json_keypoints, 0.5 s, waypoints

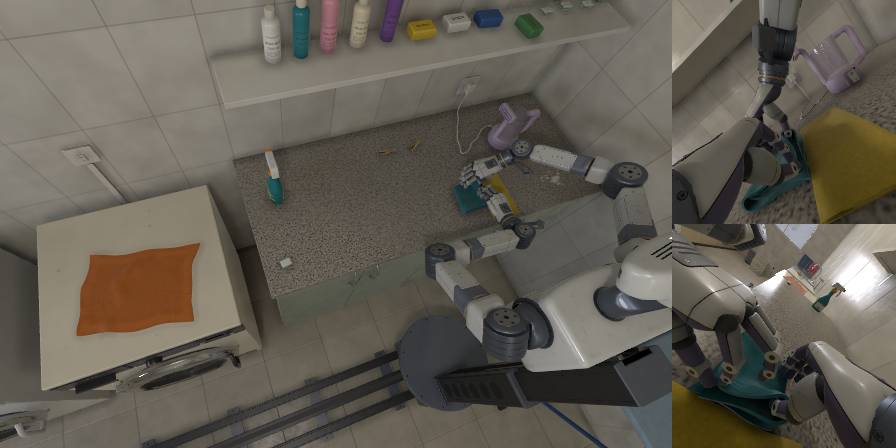R 598 -140 38, 1 18 -98, 5 98 18, 37, tips 15 21 124, 21 73 125, 4 73 126, -13 74 122, -28 75 109. L 514 -165 36, 56 -3 -83, -82 4 -56, 22, tips 25 -35 126, 20 -52 124, 4 -93 126, -12 -94 122, -28 -95 107. Base. Camera 123 729 1196, 37 -23 -90, -34 -94 10
{"right": {"points": [597.3, -161.9, 155.6, 596.9, -167.7, 32.4, 599.7, -111.9, 42.9], "thumb": [14.9, 21.0, 124.1], "index": [21.1, 72.8, 125.0], "middle": [3.7, 72.9, 125.6], "ring": [-12.8, 73.7, 122.1], "little": [-27.7, 75.1, 109.4]}, "left": {"points": [446.5, -160.8, 135.6, 496.7, -163.7, 24.6, 531.4, -165.5, 48.4], "thumb": [25.1, -35.1, 125.5], "index": [20.5, -51.7, 123.5], "middle": [4.1, -92.8, 125.5], "ring": [-12.4, -93.9, 121.7], "little": [-27.8, -94.8, 107.1]}, "base": [0.0, 0.0, 0.000]}

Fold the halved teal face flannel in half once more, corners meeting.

{"right": {"points": [598.6, -141.5, 152.6, 596.8, -169.0, 32.4, 599.7, -112.1, 32.9], "thumb": [14.6, 20.5, 123.9], "index": [21.1, 73.0, 125.1], "middle": [3.7, 73.4, 124.9], "little": [-27.6, 75.3, 109.4]}, "left": {"points": [446.5, -161.0, 135.3, 502.8, -164.2, 28.6, 525.2, -165.4, 43.8], "thumb": [25.1, -38.4, 124.5], "index": [20.2, -47.5, 121.8], "middle": [4.1, -93.0, 125.5], "ring": [-12.4, -94.1, 121.6], "little": [-27.7, -95.3, 107.2]}}
